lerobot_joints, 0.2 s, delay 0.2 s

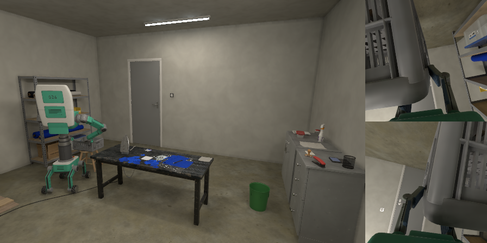R joints 56 33 63 106 -12 95 -53, 461 -245 522, 83 -30 -46, 34 94 0, 11. L joints 73 21 47 87 -20 52 -49, 590 123 522, 83 -30 -47, 33 94 0, 11. Torso joints 153. Base. Camera -2803 -1507 1512, 98 -6 -19, -6 -100 1
{"right_j1.pos": 55.5, "right_j2.pos": 32.7, "right_j3.pos": 62.6, "right_j4.pos": 106.3, "right_j5.pos": -11.9, "right_j6.pos": 95.0, "right_j7.pos": -53.0, "right_grip.pos": 10, "left_j1.pos": 73.2, "left_j2.pos": 21.1, "left_j3.pos": 46.8, "left_j4.pos": 87.4, "left_j5.pos": -20.2, "left_j6.pos": 51.8, "left_j7.pos": -49.2, "left_grip.pos": 10, "t1.pos": 152.6, "forward.pos": 0.0, "left.pos": 0.0, "turn_left.pos": 0.0}

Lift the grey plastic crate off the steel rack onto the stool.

{"right_j1.pos": 54.8, "right_j2.pos": 31.9, "right_j3.pos": 62.1, "right_j4.pos": 104.5, "right_j5.pos": -12.8, "right_j6.pos": 94.7, "right_j7.pos": -52.0, "right_grip.pos": 0, "left_j1.pos": 71.7, "left_j2.pos": 20.4, "left_j3.pos": 46.7, "left_j4.pos": 85.5, "left_j5.pos": -22.1, "left_j6.pos": 52.5, "left_j7.pos": -48.3, "left_grip.pos": 0, "t1.pos": 152.7, "forward.pos": -0.1, "left.pos": 0.2, "turn_left.pos": 0.0}
